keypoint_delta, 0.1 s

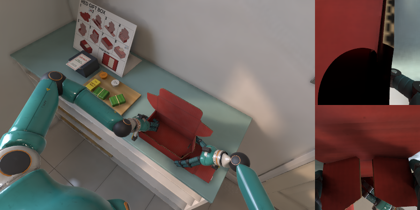R 184 796 304, -65 63 42, -55 -1 -84, 126, tips 0 -77 145, 12 73 147, -12 76 145. L 27 803 455, 51 67 54, -80 13 59, 9, tips 0 14 130, 12 -13 130, -12 -12 131. Base. Camera 1645, 5 82 56, 100 -7 0

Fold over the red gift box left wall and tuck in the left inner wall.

R500498503495499495503502504t500506502i500492503m500497501 L501518496503489507496491513t500497499i500500500m500501500 B500500500
